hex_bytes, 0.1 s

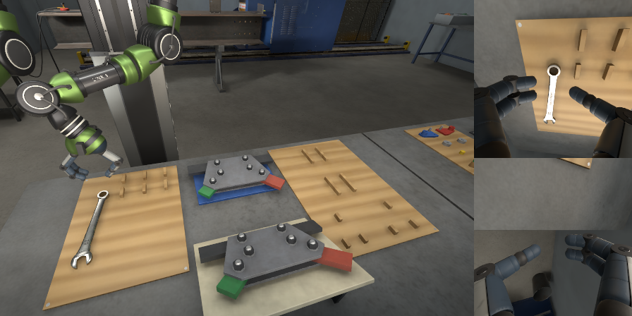R -563 424 234, 20 94 -29, 44 -34 -83, 33, tips 0 -26 129, 12 25 131, -12 25 131. L -382 459 457, -7 99 -10, 98 9 18, 45, tips 0 32 130, 12 -30 130, -12 -30 130. Base. Camera 537, 2 63 77, 100 -4 0

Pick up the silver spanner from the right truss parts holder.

800800800800800800BBB8008008008008008008008008008038048917B0847801A44800800800800800800800800800800800800
